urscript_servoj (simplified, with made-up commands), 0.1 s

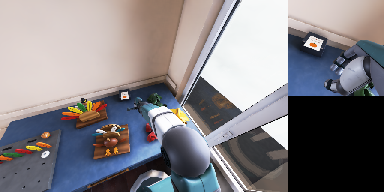R joints -89 43 94 -3 25, 50 681 199, -25 20 -95, 37 93 10, 22, tips 15 28 124, 21 65 126, 4 65 125. Torso joints 667. Base. Head 70 50. Camera -32 246 855, 22 60 -77, 94 -34 0
servoj([-1.5452, 0.7509, 1.6347, -0.0441, 0.4440])
rq_move(197)
set_thumb([0.015, 0.028, 0.124])
set_index([0.021, 0.065, 0.126])
set_middle([0.004, 0.065, 0.125])
set_torso([0.667])
set_base([0.000, 0.000, 0.0000])
set_head([1.2212, 0.8736])

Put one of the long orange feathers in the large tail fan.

rq_move(196)
set_thumb([0.015, 0.029, 0.124])
set_index([0.021, 0.066, 0.126])
set_base([-0.037, 0.000, 0.0022])
